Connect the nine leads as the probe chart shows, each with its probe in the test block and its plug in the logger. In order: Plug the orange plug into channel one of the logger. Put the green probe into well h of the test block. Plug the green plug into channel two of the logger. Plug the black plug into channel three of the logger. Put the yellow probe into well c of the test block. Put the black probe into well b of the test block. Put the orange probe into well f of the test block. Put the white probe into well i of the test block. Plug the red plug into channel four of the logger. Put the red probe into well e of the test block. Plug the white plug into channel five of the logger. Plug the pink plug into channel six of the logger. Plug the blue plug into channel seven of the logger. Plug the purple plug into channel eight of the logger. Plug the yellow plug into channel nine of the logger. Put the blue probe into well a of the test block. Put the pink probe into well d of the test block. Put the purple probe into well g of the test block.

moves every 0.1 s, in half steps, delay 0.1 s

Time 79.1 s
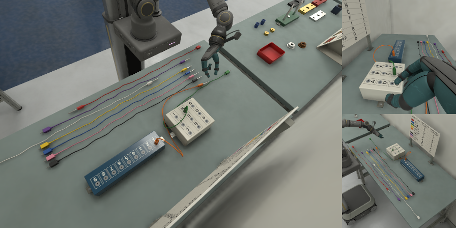C561 R558634381531571436410500457013t513521604i513557605m505537563e529582489

R496514528523518498500
R497518538531524498500
R503520544537526498500
R504522545540528499500
R506524544541528497500
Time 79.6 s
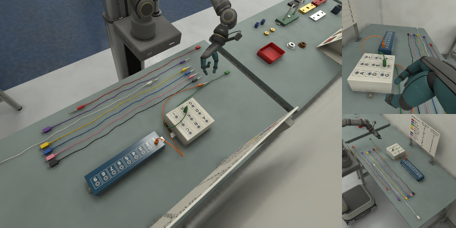C561 R557638388523581446405508470013t513521604i513557605m505537563e528580484

R507526543541530497500
R511526541541530497500
R516528540540530499500
R520528539540528499500
R520528536540528499500
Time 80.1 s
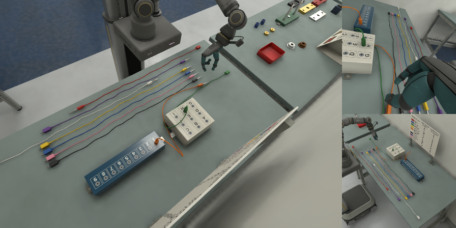C561 R559644397515593466401514494013t513521604i513557605m505537563e531581476

R521526535541528497500
R523526533540528496500
R524526532540530496500
R526528528538530497500i500501500
R527530526540528499500
